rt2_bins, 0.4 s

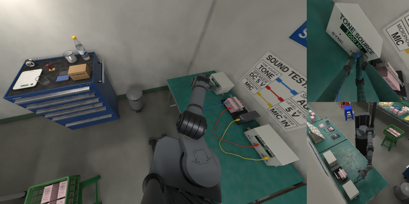R 790 -217 63, 46 -73 -51, 27 -43 86, 14. Base. Camera 7 186 850, 51 14 -85, 26 -97 0

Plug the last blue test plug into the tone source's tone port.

0 128 129 129 128 128 128 200 128 128 128
